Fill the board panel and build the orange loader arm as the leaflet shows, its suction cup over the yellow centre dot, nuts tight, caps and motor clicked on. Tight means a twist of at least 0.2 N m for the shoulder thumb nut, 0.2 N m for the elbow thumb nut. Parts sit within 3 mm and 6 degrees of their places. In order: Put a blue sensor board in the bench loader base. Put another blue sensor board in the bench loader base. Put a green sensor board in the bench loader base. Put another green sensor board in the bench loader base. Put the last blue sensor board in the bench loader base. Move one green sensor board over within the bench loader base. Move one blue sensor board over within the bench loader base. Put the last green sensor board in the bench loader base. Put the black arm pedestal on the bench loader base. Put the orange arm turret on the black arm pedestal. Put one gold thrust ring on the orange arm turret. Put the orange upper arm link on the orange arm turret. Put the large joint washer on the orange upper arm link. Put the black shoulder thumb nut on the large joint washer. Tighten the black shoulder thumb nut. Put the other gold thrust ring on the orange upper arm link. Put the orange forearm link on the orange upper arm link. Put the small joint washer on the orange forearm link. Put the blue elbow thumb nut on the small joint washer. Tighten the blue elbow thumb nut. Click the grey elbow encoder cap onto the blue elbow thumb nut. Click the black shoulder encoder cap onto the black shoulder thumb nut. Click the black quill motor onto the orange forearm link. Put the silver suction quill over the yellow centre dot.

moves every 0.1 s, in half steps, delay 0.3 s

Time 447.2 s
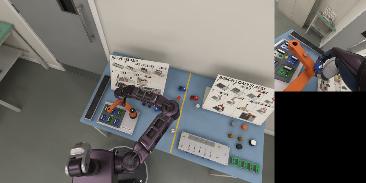C566 R465774362501600499422501563020t510522604i521553605m506556606r492534548l482534543e540713317

R501500498502578499500
R503500495502562499500
R503498495500540500500t507514496r499501499l500501500
R499498496500484500500
hold
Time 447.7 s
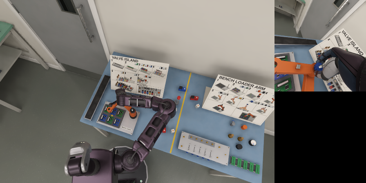C566 R465774362500600500480500598020t510522604i521553605m506557606r492535547l482535543e535717322

hold
hold
R499498496
R497498497500500500500
hold
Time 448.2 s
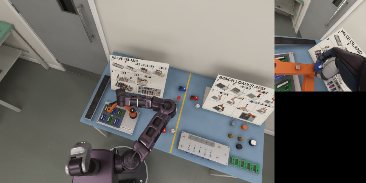C566 R465774362499600500472499596020t512522604i521553605m506556605r491536547l482535543e536717321

hold
hold
Rt506515496m498487495
hold
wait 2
Rt505511498i498494498m501491497
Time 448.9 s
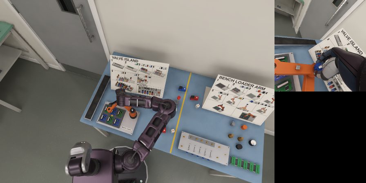C566 R464774362499600500472499596020t512522604i521553605m504556605r491536547l482535543e536717321

Rt502504499i499498499m500497499
Rt500499500i500501500m500501500
Rt500497500i500503500m499503500
Rt500495500i500505500m500504500
Rt500493500i500511500m500507499r500499504l500498502
Rt501496500i500508500m501506499r500499503l500499502
Rm501503500r500498506l500499504
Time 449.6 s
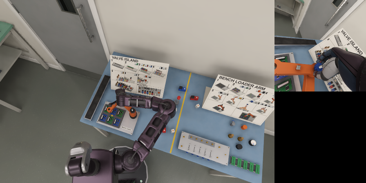C566 R464774362499600500472499596027t512518604i520556605m504559606r491536547l482535543e536717321

Rr500500503l500499502
R501500498499500498500r500500503l501498503
R505500496499496496500r500500502l501499503
R505498496499482498500l501500503
R501498498500462500500r500500502l500500502
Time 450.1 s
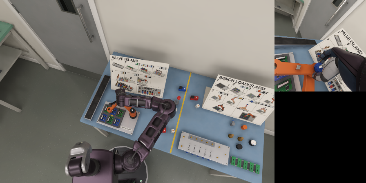C566 R465774362500600500472500596037t513514604i520564605m505564605r491534553l482533547e536717321

R499500498499436498500l500500501
R498502499498416499500r500500501
R498500499498410501500
R498498501501412502500
R498496501501416502500
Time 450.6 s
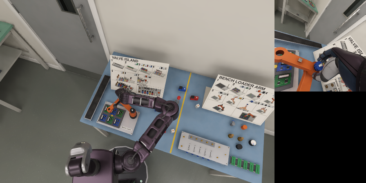C566 R465774361502600499436502576037t513514604i520564605m505564605r491534555l482533550e540715317

R498498501501416502500
R496498499498410501500
R496498499498404501500e455528532
R495498497499412502500
R495500497501432502500
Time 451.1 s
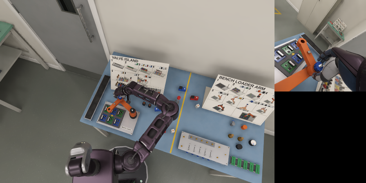C566 R466774362501600500402501519037t513514604i520564605m505564606r491534555l482533550e539717318

R497500497500456500500
hold
hold
R499500498502500499500
hold
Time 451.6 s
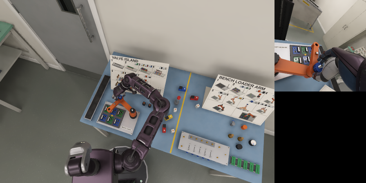C566 R465774362500600499409500459037t513514604i520564605m505564605r491534555l482533550e528722325

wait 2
Rt500505500i500495500m500495500
hold
Ri500495500m500494500
Rt500504500i500495500m500494500
Ri500495500m500494500
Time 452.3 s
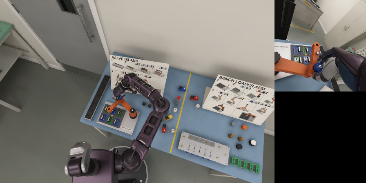C566 R465774362500600500409500459033t513516604i520562605m505562606r491534555l482533550e528722325

Rt500504500i500494500m500494500
Rt500499500i500494500m500500499
Rt500501500i499498500m500498499
Rt501516496i498493497m500491496r500500499l500500499
Rt503529490i497487495m500484494r500500497l501500498
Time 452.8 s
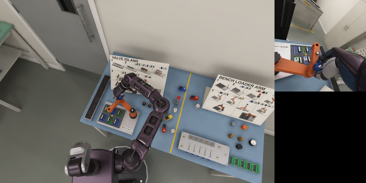C566 R465774362500600500409500459023t513519605i521554606m505556606r491534555l482533550e528722325

R499498498t503529489
Ri498486495l501501498
R499498498500504500500t502527490m498485493r500500498l501500498
R499498498500512500500m498484493r500500498
R498498499500518500500r500500498l500500498
R498498501500522500500t503529489r500500498l500500498e513490494
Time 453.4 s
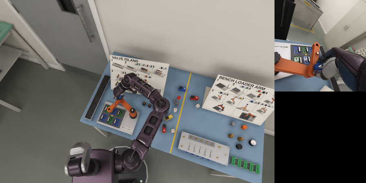C566 R465774362500600500409500459020t513522604i519553605m506555606r491534553l482533548e529722325

R498498501502522499500t505532486i498484494m499481491r500500498
R498498501502520499500t506535483i498482493m499480490r500501498l500501498
R498498501500520500500t506537481i497482492m500479489r500501498
R498498501500522500500t507536482m501480490
R498498499500522500500i495482492r500501499l500501499
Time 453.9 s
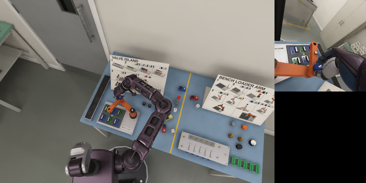C566 R465774362500600500404500473019t511522604i520553605m505555606r492534550l482533545e531721324

R498498499500522500500
R499498498500520500500
R499498498500520500500
R499498498502522499500t510536482m499479489r500501499
R499498498502522499500
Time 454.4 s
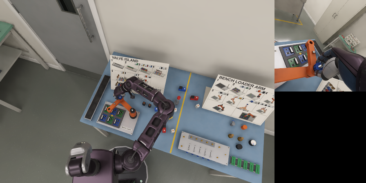C566 R465774362500600499400500493018t509523604i522552605m505555606r492535548l482535543e535720321

R498498499500522500500
R498498501499522498500t513536482i495482492m500478489
R498498501499518498500e507486496
R500498500500512500500t514536482
R500498500500510500500
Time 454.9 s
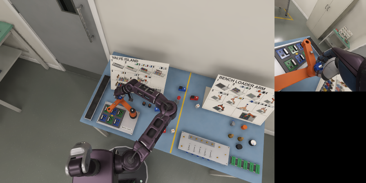C566 R465774362500600500401500511017t507523604i522551605m504555606r492536547l482535543e538718319

R500498500500508500500
R500498500500508500500t515536481
R500498500502508499500
R499498498501508498500
R499498498499508498500
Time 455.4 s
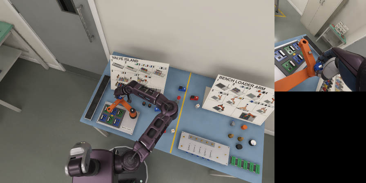C566 R465774362500600499402500521018t508523604i521552605m504555606r492536547l482535543e539717319

R499498498500508500500t514536481i496480491
R499498498500508500500
R499498498500510500500
R498498494499508498500t513536481i490480490
R498498492499510498500i489479489
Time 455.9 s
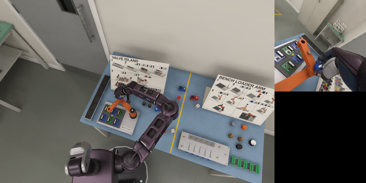C566 R465774362500600500404500527017t510523604i525551605m504555606r492536547l482535543e539716318

R498498492500516500500
R498498494500520500500t513536481i495477490m501480490
R499498496500522500500e501482498
R499498496499520498500
R499498498499514498500m505483491
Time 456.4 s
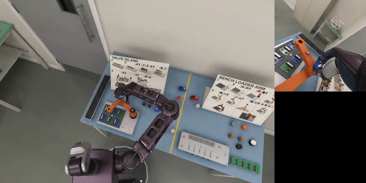C566 R465774362500600500406500535018t511523604i521554605m503554605r492536547l482535543e540715318

R498500499500494500500
hold
hold
Rt510536482
hold
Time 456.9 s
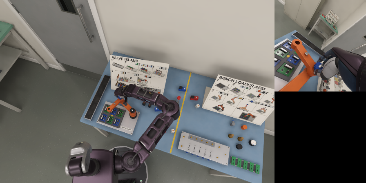C566 R465774362500600500409500541018t514523604i517555606m499552605r492536547l482535543e540713318

Rt505520493i500487496m504491496
Rt501500500i500500501m500499500
Rt500498500i499502500m499502500
Rt501496500i499504500m498504500
Rt501491500i499509499m499510500r500500501l500500501
R499498498t500488500i501513499m502515500r500500503l501498502
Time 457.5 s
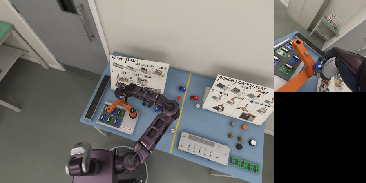C566 R465774362500600500409500541021t513521604i518557607m499553606r492536547l482535543e540713318

Rt499493500i502508499m504511500r500499503l500498504
Ri502502500m506505500r500498506l500499503
Rt499501500l500500502
Rm503499500r500500503l500501503
R498490499r500500502
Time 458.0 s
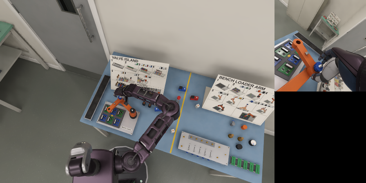C566 R465774362500600500409500541044t513511604i519568605m502567606r492535551l482533546e540713318

R498472499l500500501
R498458499m501500500l500500501
R499450496r500499501
R499456496
R498466499l501499501
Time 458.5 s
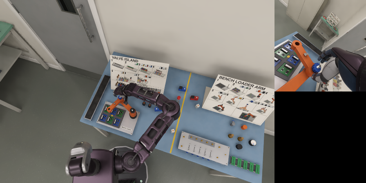C566 R465769362500600500409500541042t513512604i520567606m505567606r492534555l482533549e540711317

R498480499
R498490499
hold
hold
hold
